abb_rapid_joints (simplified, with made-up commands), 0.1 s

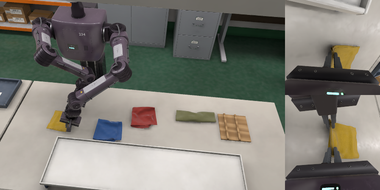R joints 96 -21 -133 104 -77 -19 32, 368 -27 830, 49 -29 -82, 1 -94 34, 8. L joints 85 16 -114 81 -49 15 -22, 462 -27 828, -15 -34 -93, 2 -94 34, 8. Torso joints 750. Base. Camera 1401 468 2130, -69 -4 -72, -9 100 3
T_ROB_R: MoveAbsJ [96.4,-20.6,-132.5,104.5,-77.4,-19.3,31.9], v10, fine, tool0;
T_ROB_R: g_MoveTo 8.4;
T_ROB_L: MoveAbsJ [85.5,15.8,-114.1,81.3,-49.2,15.2,-22.4], v10, fine, tool0;
T_ROB_L: g_MoveTo 8.0;
Set_torso [750.5];
Set_base [0.0,0.0,0.0];

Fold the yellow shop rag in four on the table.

T_ROB_R: MoveAbsJ [96.3,-20.8,-132.5,104.2,-77.4,-19.2,31.8], v20, fine, tool0;
T_ROB_R: g_MoveTo 13.4;
T_ROB_L: MoveAbsJ [85.4,15.8,-114.1,81.2,-49.2,15.3,-22.5], v10, fine, tool0;
T_ROB_L: g_MoveTo 13.0;
